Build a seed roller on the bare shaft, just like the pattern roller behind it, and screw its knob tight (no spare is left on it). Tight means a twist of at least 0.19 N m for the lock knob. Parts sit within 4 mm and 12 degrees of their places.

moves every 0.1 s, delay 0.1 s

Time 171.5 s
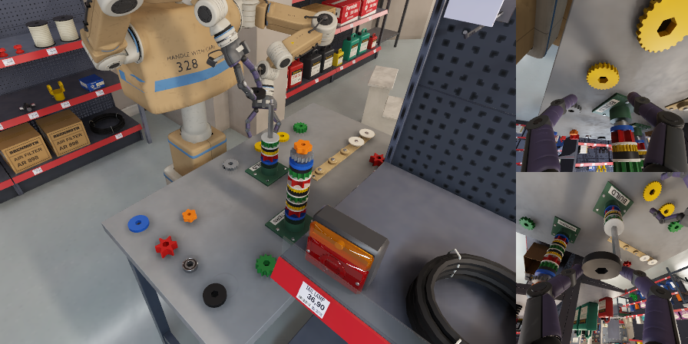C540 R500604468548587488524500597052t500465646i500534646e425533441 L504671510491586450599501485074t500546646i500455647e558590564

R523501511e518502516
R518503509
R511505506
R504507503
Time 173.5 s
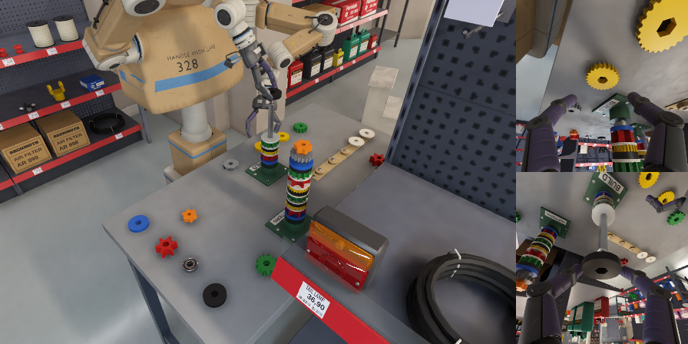C540 R510607473549586488524500597052t500465646i500534646e435535449 L504671510491586450599501485074t500546646i500455647e558590564

R499504500
R498504500
R498504500
R498504500
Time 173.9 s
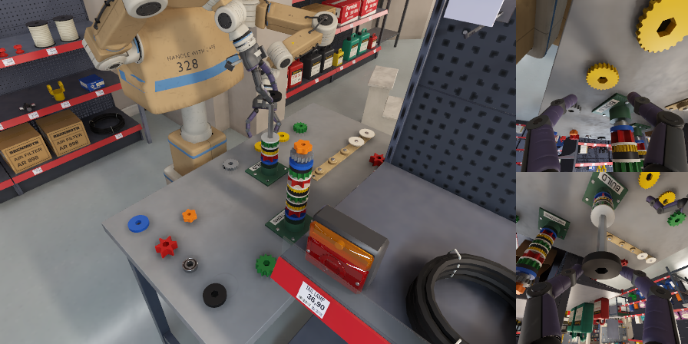C540 R511609473549586488524500597052t500465646i500534646e436536449 L504671510491586450599501485074t500546646i500455647e558590564

R498504500
R498503500
R499503500
R498504500
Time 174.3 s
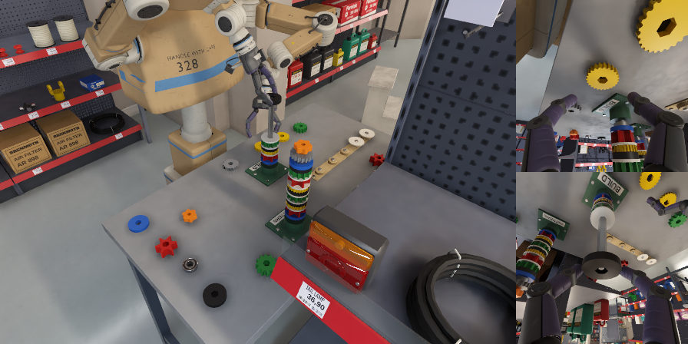C540 R511612473549586488524500597052t500465646i500534646e436537448 L504671510491586450599501484074t500546646i500455647e558590564

R498504500
R498504500
R499504500
R499504500
